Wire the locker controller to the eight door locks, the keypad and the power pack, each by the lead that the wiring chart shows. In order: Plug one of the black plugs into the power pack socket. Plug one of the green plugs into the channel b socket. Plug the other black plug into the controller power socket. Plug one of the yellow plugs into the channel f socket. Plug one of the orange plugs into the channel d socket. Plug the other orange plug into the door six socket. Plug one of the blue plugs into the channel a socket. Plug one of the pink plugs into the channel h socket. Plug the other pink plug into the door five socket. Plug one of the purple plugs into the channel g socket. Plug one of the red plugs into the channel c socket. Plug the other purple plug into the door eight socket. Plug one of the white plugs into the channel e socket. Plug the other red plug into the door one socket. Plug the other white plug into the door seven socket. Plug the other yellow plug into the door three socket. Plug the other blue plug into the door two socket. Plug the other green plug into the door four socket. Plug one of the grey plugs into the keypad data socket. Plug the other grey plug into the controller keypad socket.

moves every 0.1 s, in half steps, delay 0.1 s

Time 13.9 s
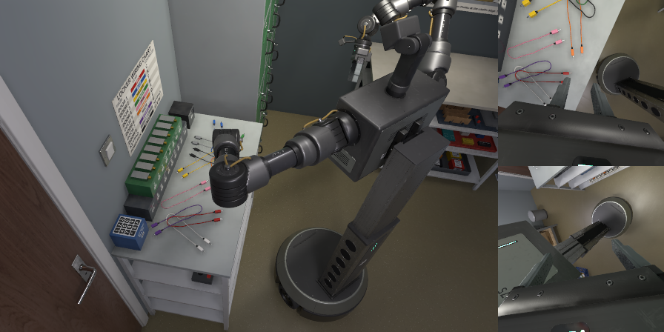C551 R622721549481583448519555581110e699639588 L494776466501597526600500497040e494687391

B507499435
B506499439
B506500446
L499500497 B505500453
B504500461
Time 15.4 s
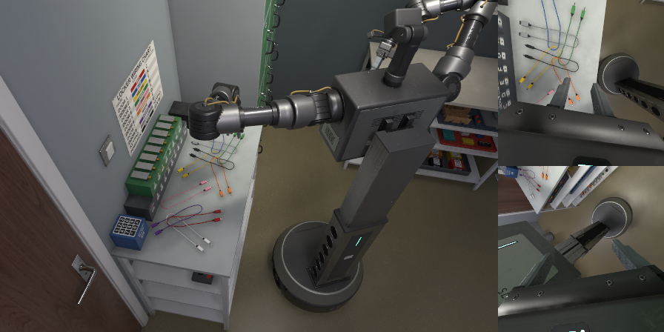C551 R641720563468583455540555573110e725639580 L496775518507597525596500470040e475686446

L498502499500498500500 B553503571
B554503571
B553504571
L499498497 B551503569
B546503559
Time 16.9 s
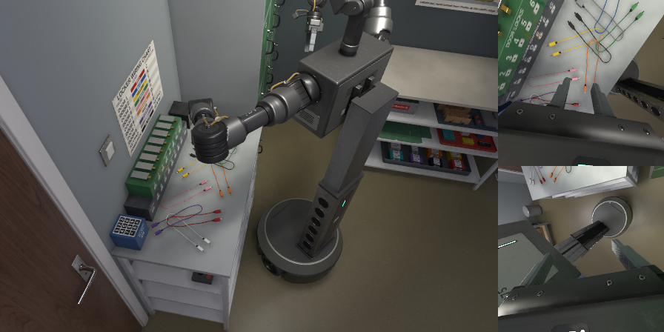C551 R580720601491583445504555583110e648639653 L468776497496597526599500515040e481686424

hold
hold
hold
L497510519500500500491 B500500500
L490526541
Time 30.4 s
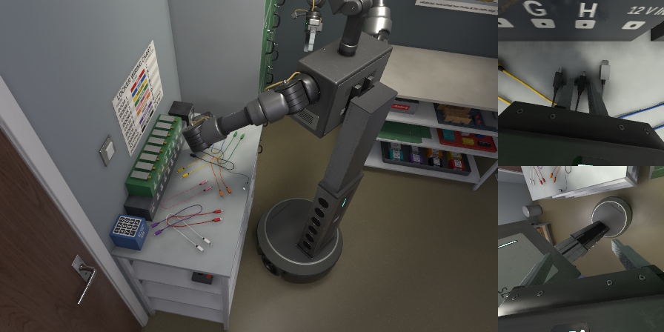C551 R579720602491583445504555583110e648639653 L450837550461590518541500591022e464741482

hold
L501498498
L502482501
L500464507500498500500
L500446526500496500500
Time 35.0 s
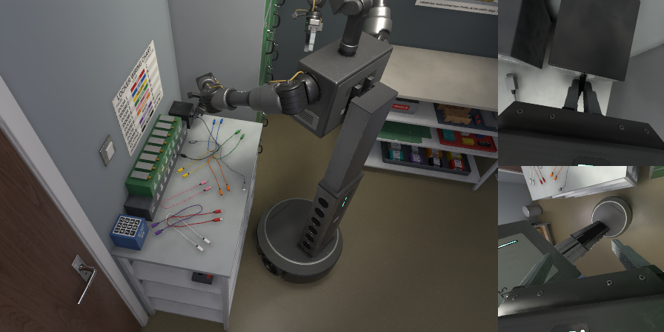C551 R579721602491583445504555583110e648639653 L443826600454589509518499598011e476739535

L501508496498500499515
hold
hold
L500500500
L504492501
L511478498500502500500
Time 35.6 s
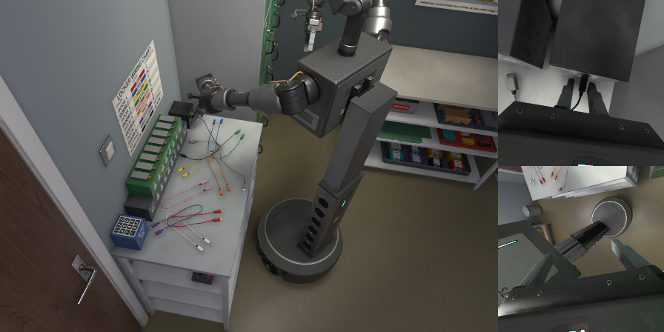C551 R579721602491583445504555583110e648639653 L442827599455589508518500598026e476740535

L526466493500510500500
L547464483498526499500
L567472475498546499500
L587490469498566499500
L604506463499584497500e464492414
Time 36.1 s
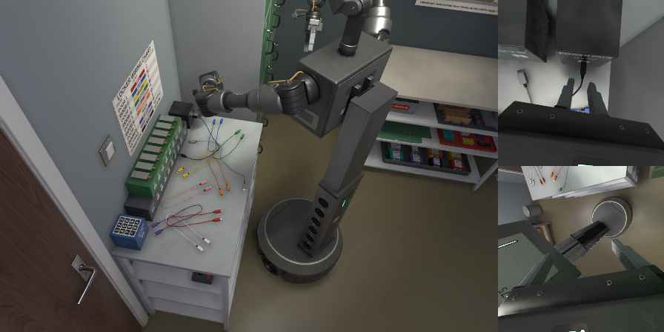C551 R579721602491583445504555583110e648639653 L452819597457589517536500593026e470738526

L610512460498592496500
L611512458497596498500
L611512458498596499500
L612512457499596497500
L605510457499592497500e491492463
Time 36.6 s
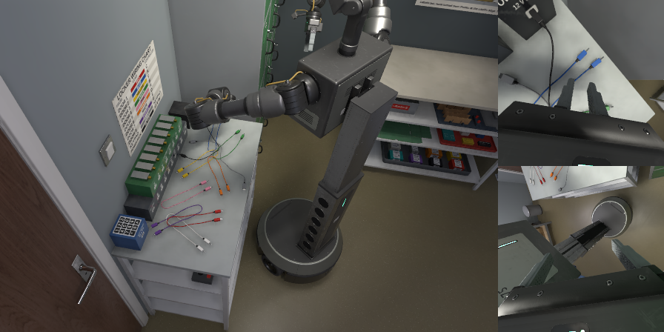C551 R579721602491583445504555583110e648639653 L481821586483590541593501536026e463737506

L594510459498582499500
L582512466498568499500
L568516473498552499500
L547518483498532499500
L525516490498518499500
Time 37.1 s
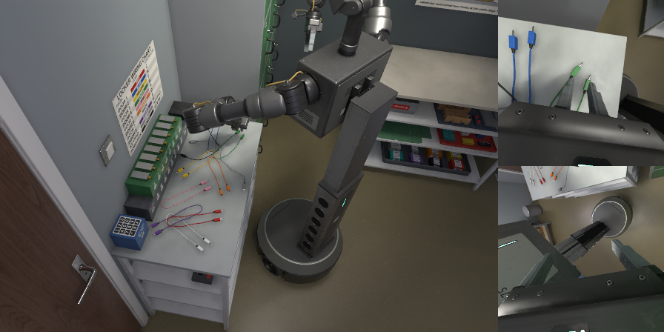C551 R579721602491583445504555583110e648639653 L505824576513591540595501468026e462737501

L511510495
hold
hold
hold
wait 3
L496518499
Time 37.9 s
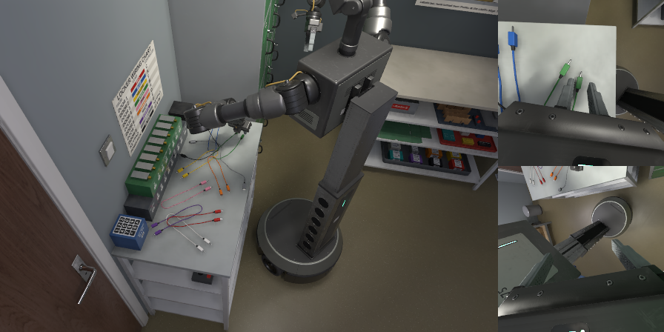C551 R579721602491583445504555583110e648639653 L508827575517591539592500461026e463738501

L494536498
L497542498
L498538499e509518501
L498528499e506512502
L501516498502500501474e504508501
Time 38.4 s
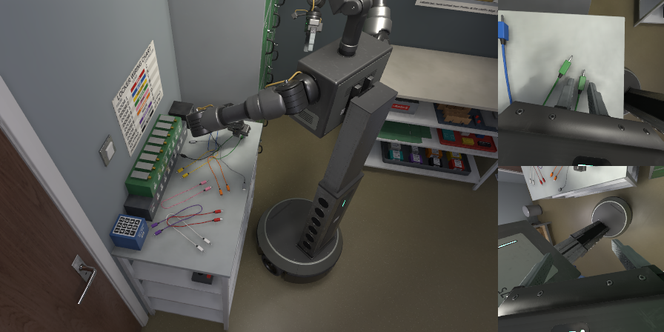C551 R579721602491583445504555583110e648639653 L507835575517591539592500461026e465742501

L501508498
hold
L497500501500500500500
hold
hold
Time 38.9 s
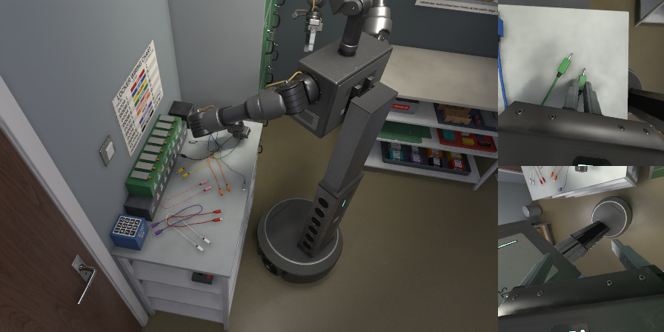C551 R579720601491583445504555583110e648639653 L507837575517591539592500460011e465743501

L500498500
L502484501
L501466498
L494440484499500497500
L485420471502500494500
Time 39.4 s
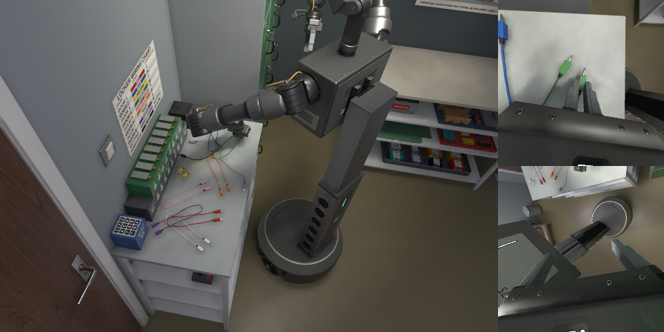C551 R579721602491583445504555583110e648639653 L507833575516590539592500460011e464741501

L474412456503500492500
L464410445502498489500e472432422
L463408440503498488500e478426414
L463406440503500488500e485426406
L465404441503500488500e495430403
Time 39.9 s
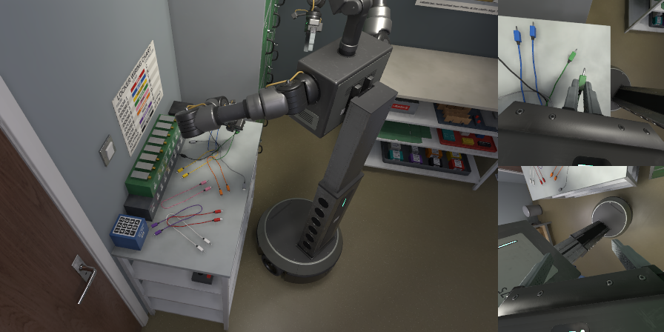C551 R579721602491583445504555583110e648639653 L500810563522588542592495462011e457725483

L468402443503498488500e504434407
L472402448503498488500e510436416
L472400455504500486500
L470396461504500486500
L468392465503498488500
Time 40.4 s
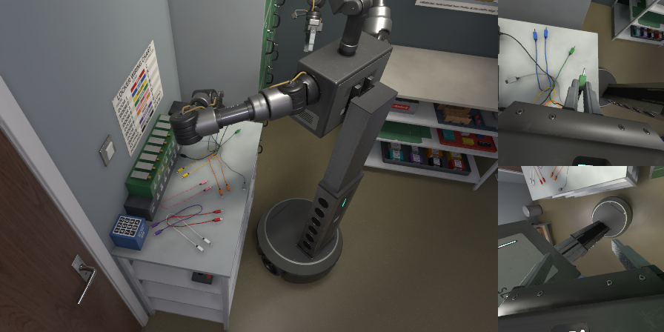C551 R579721601491583445504555583110e648639653 L491783548531584545592486462011e459707459

L472386470503498488500
L478382476504498486500
L483382489504498486500
L488380500504498486500
L493382503504498486500
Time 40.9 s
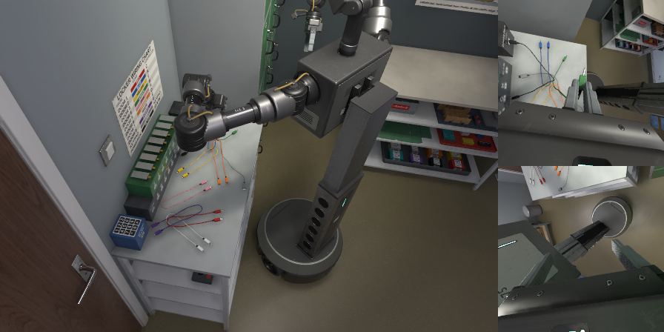C551 R579721601491583445504555583110e648639653 L484753541539578549590477464011e464697445

L498382503504498486500
L502386508503498488500
L506394513503498488500e494468513
L507416512502498489500e493474510
L506438509503498492500
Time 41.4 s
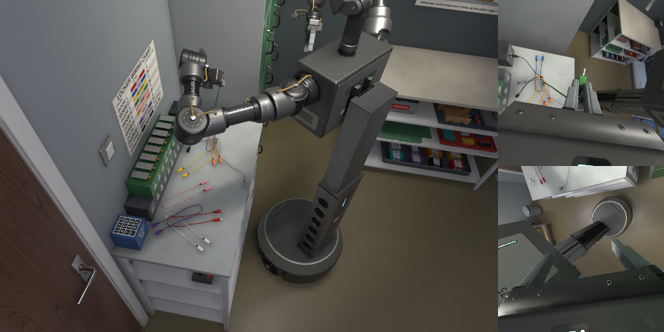C551 R579721601491583445504555583110e648639653 L484722542546571553588469465011e464690445

L506464506
L502482504
L500490500501500498500
L501490498
L501492498
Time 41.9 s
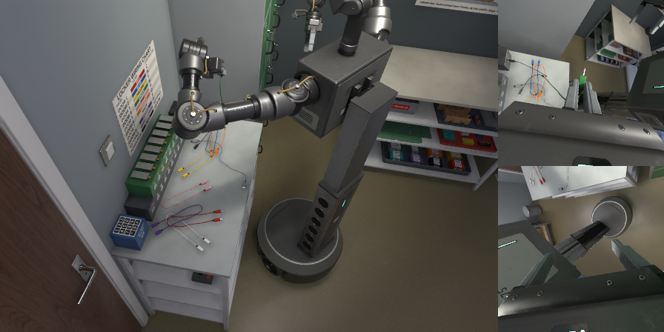C551 R579721602491583445504555583110e648639653 L485713544548569554587466466011e464688447

hold
hold
hold
hold
hold
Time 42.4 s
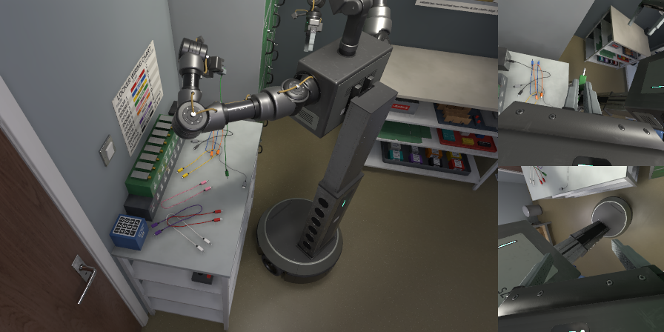C551 R579721602491583445504555583110e648639653 L485712544548568555587466465011e464688447

hold
hold
L509506501
L519516500498500499500
L539530499497500501500
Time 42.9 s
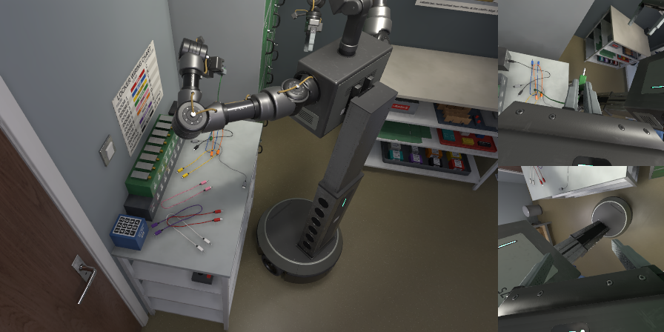C551 R579721602491583445504555583110e648639653 L486713544548568554587466465011e464688447

L558546500496500502500
L560562496493500503500
L548574489492500504500
L518586476488498507500
L485592461487496508500
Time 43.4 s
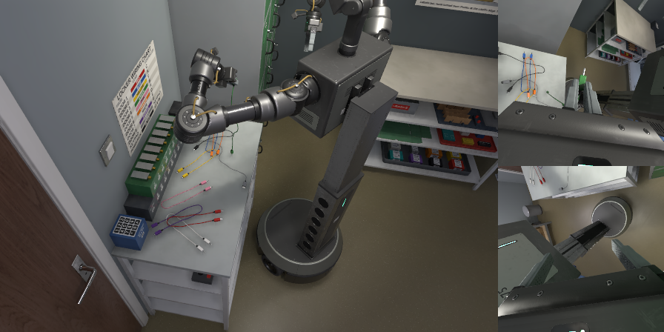C551 R579721602491583445504555583110e648639653 L498726543547572551588466467011e464691445

L458586448488494507500
L443578438488492507500
L438572435488488507500
L436570437490486508500
L435572438489482509500
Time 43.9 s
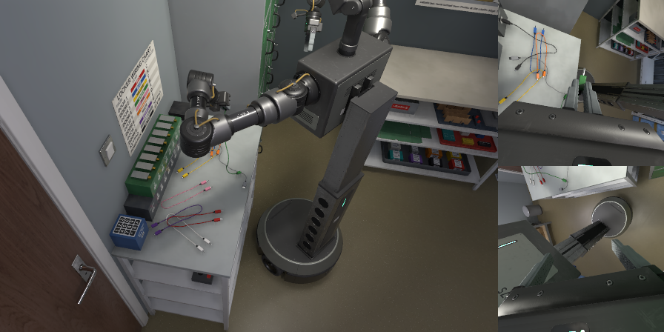C551 R579721601491583445504555583110e648639653 L488749529539580546592468477011e470696436

L434572440490478508500
L433572442492472509500
L433570439492468509500
L438568438492466509500e529504467
L441566440492464509500e527506470
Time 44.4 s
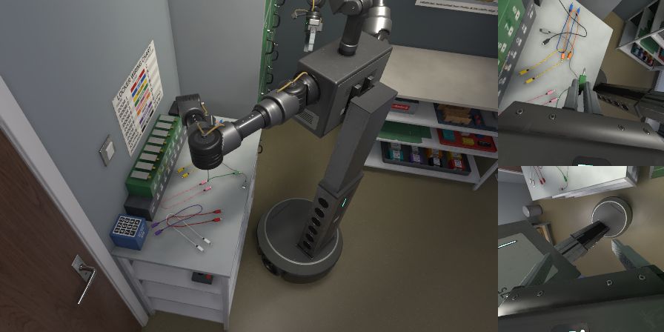C551 R579721602491583445504555583110e648639653 L470769512523586546596474500011e478697425

L441568444493458510500
L441572447493454510500
L443576448492444509500
L445576449492436512500
L445574449492426512500
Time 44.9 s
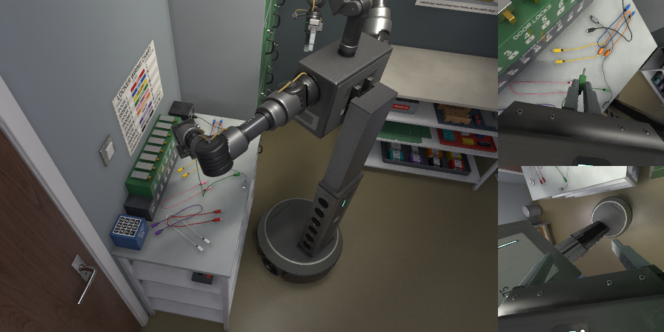C551 R579720602491583445504555583110e648640653 L454789497498590543589482541011e484697420

L446574450492418512500
L452576454490416512500
L455578459490418512500
L455578466492432509500
L454574475492450504500e446534567
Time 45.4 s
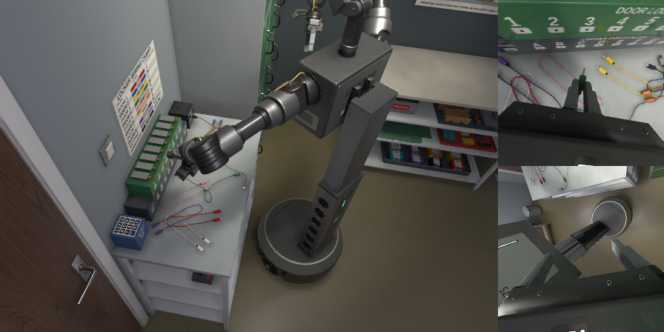C551 R579720601491583445504555583110e648640653 L440810483464591520540496592011e478701426

L452564485496474502500
L451550494499492502500
L467534500
L481514504
L493504503
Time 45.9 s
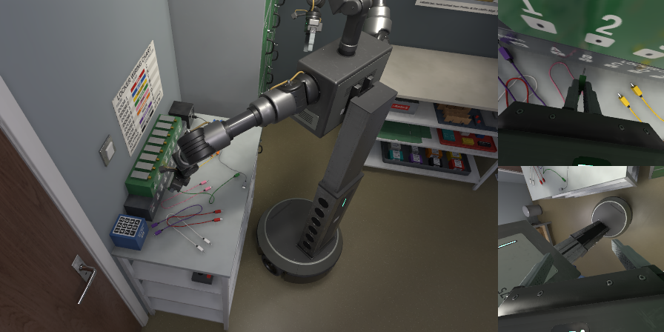C551 R579721602491583445504555583110e648639653 L428826479459591507518500598011e468709440

hold
hold
hold
hold
hold
hold
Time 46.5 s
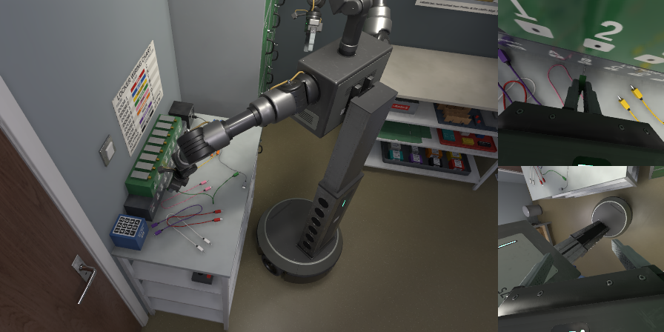C551 R579721602491583445504555583110e648639653 L427826479459591508518500598011e468709440

L494498498
L488498497
L484498499
L482498502
L478500505
L475500505
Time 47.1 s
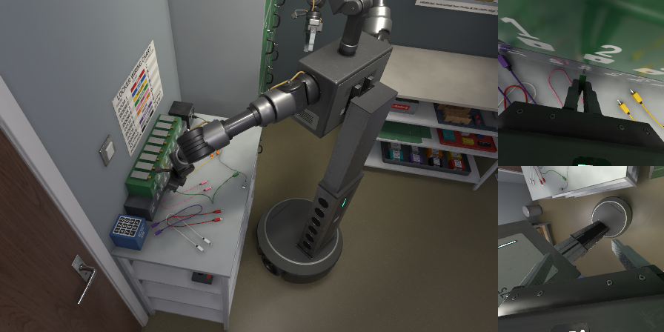C551 R579721601491583445504555583110e648639653 L424826479459591508518500598011e467709441

L475500505501498503500
L473500504
L474502502
hold
L487502498
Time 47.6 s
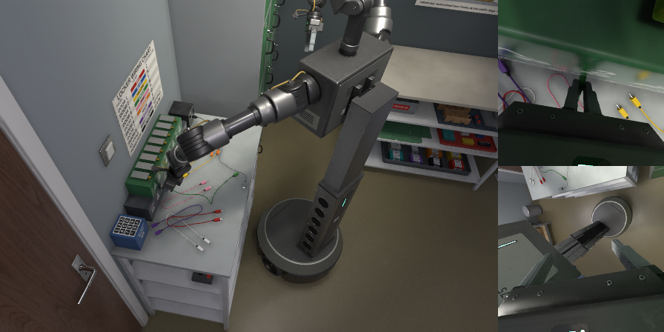C551 R580720602491583445503555583110e648639653 L421826479460591508518500598011e466710443

L492502497
L498502496
L499502494
hold
hold
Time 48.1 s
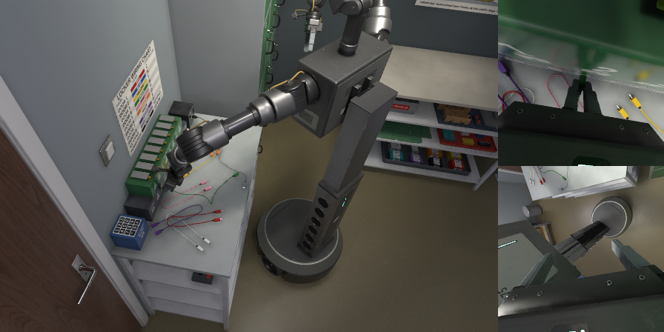C551 R579721602491583445504555583110e648639653 L421826479458591508518499598011e467710442

hold
hold
L499502497498500499514
L499502497498500499513
hold
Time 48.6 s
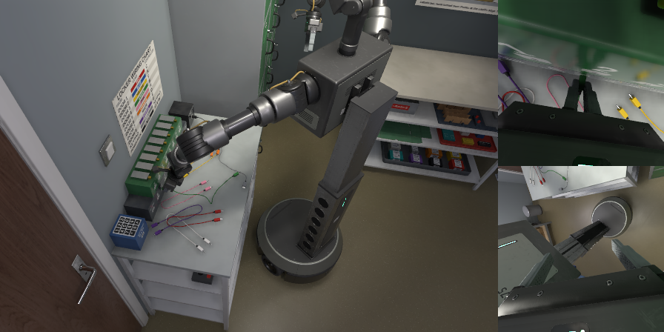C551 R579721602491583445504555583110e648639653 L421826479458591508518500598011e467710442

hold
hold
L500498500
L503490502500498500500
L511474502502498501500
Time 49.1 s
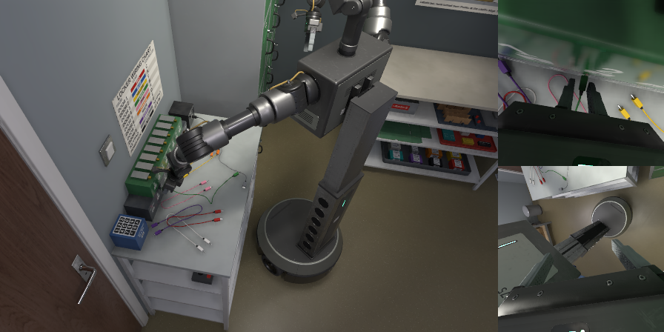C551 R579721601491583445504555583110e648639653 L421826479459591507518500598024e467710442

L519466515503494502500
L527468535504486505500
L522476539504486505500
L512488522e503504495
Le507512493
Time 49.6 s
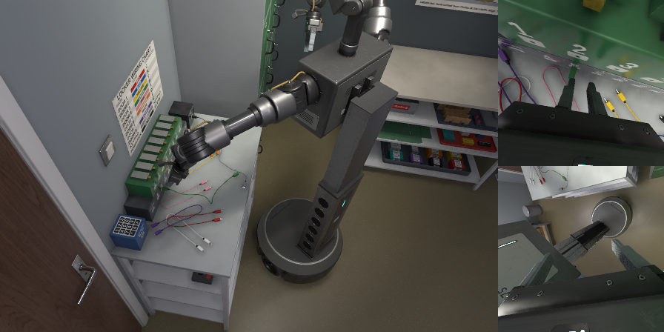C551 R579720601491583445504555583110e648639653 L426819484456589506510498599024e468708440

hold
Le507510493
hold
Le509512489
hold
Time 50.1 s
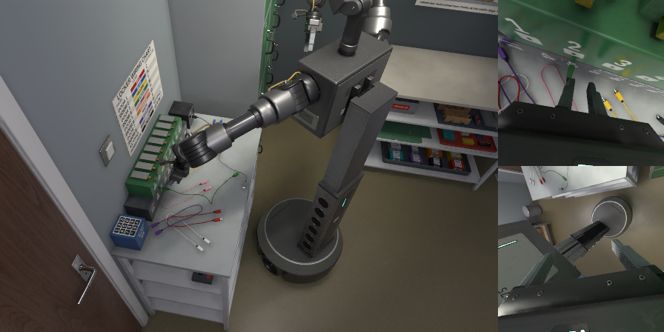C551 R579720601491583445504555583110e648639653 L427819485456589506509498600024e469710438

Le507510493
hold
Le507510493
Le509512489
hold
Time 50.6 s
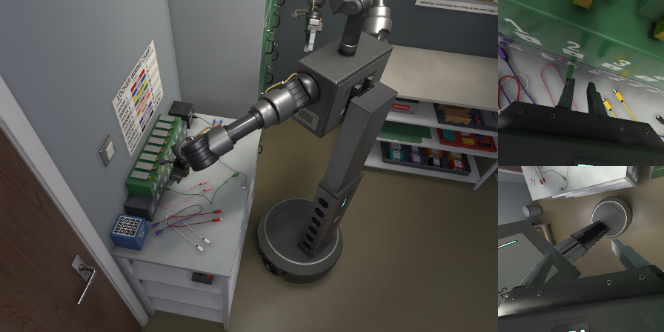C551 R579721602491583445504555583110e648639653 L426819485455589506509498600024e471713436

Le509514494
hold
Le511516491
Le514522490
Le514520490
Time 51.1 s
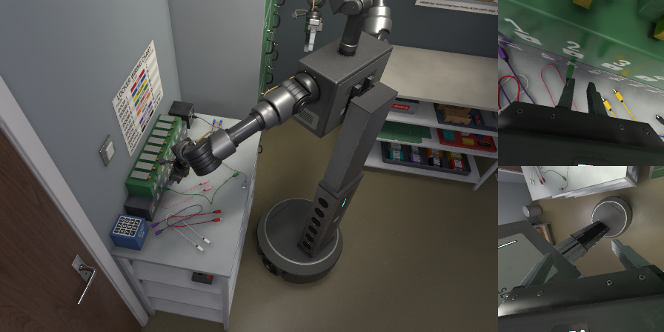C551 R579721602491583445504555583110e648639653 L426819485455589506509498600024e474716434

Le513520492
Le515524491
Le518528490
Le521532490
Le525540490
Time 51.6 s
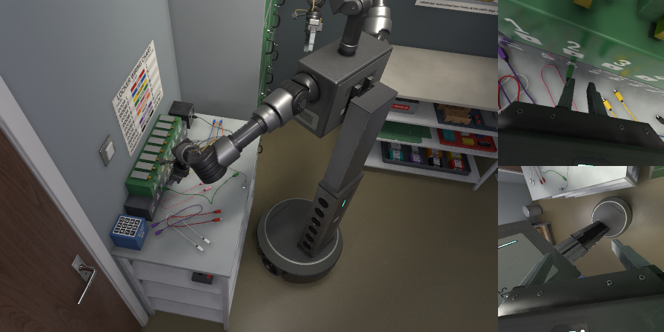C551 R579720602491583445504555583110e648639653 L426819485455589506509498600024e478722431

L501500503500500500508e530548491
L512500532504498505500e528558502
L529504576507496512500
L538504606511500517500
L538506614512506518500
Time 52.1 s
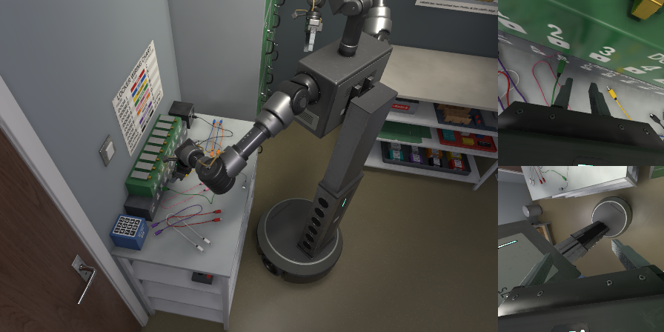C551 R579720601491583445504555583110e648639653 L429819493452587508508495600032e485737430

L535508610510496514500
L534510609508480510500
L532508607506460506500
L530506604504440501500
L533506606505432496500
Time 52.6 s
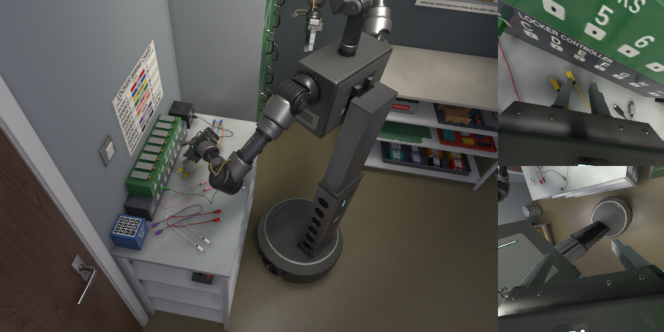C551 R579720601491583445504555583110e648639653 L439821522441581507495488599032e493762448

L535506600503436495500
L534508590502452497500
L527510575501470498500
L520514554501484498500
L511518534500492500500
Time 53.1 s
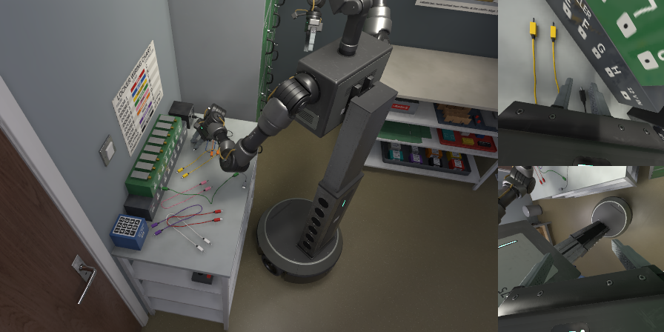C551 R579721602491583445504555583110e648639653 L447824548447583481449486585032e498778486

L506514516
hold
hold
hold
hold
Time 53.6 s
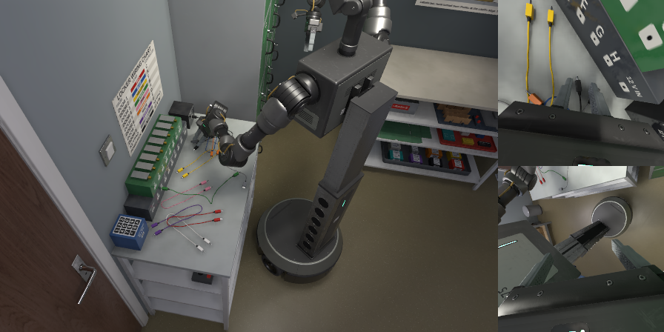C551 R579721602491583445504555583110e648639653 L449826553448583479446486583032e497778491

hold
hold
L498516503503502495500
L498532506507504490500
L499540504506502492500
L499538502503502495500
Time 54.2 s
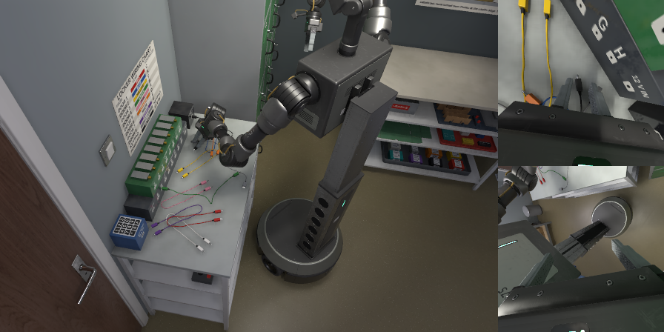C551 R579721602491583445504555583110e648639653 L449831554451586483446486583032e498778491

L499528502
L499516502500500500468
L500506500
hold
hold
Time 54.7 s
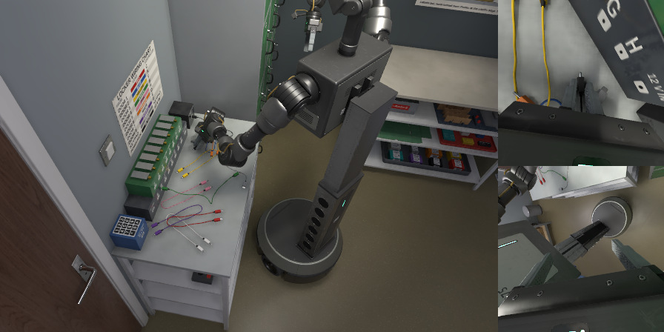C551 R579721602491583445504555583110e648639653 L448836554452586483446487583012e497777491

L502498501
L501482503
L501462503500504500500
L500448507497512501500
L500444514494522501500
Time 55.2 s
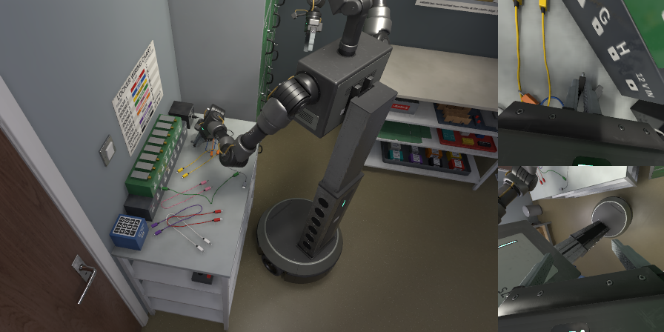C551 R579721602491583445504555583110e648639653 L448831554452586484448487585011e498778491

L497456527491544503500
L496478538485564505500
L492490545485572505500
L490496544487568501500e458470499
L481504536490552501500
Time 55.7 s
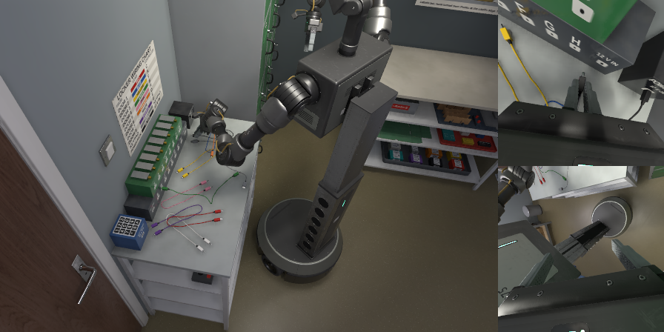C551 R579721602491583445504555583110e648639653 L447823563445584501496496600011e495776490

L474512526496532499500
L473516516498514499500
L477512509500506500500
L486508503
L496502499
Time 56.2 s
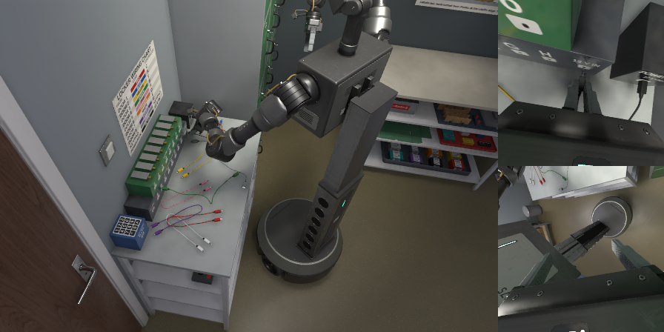C551 R579721602491583445504555583110e648639653 L441825569446584510518500598011e485768491

hold
hold
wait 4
L497498501
L491498503
L485496505
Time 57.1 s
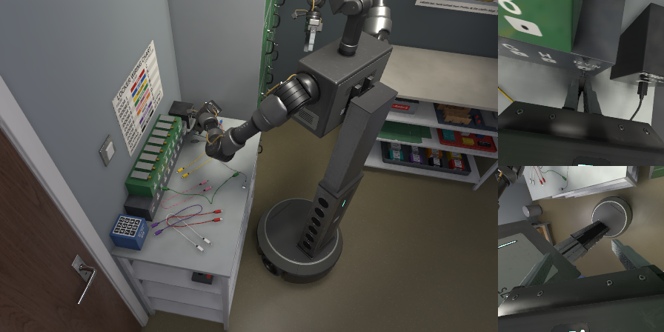C551 R579721602491583445504555583110e648639653 L441826569446584510518500598011e484767491

L485498505
L484498502
L481496504
L479496503
L482498502
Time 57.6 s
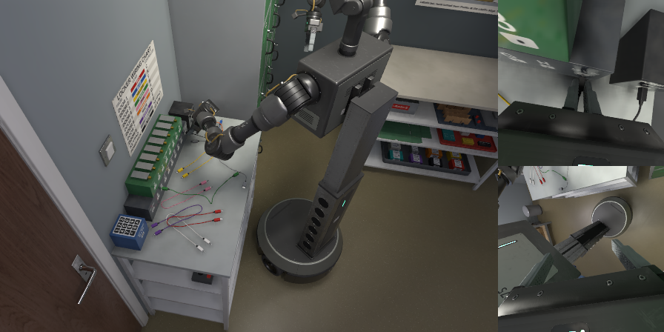C551 R579720601491583445504555583110e648639653 L438826569447584510518500598011e483767493

hold
L496498499
L504498498
L507498497
L509498497
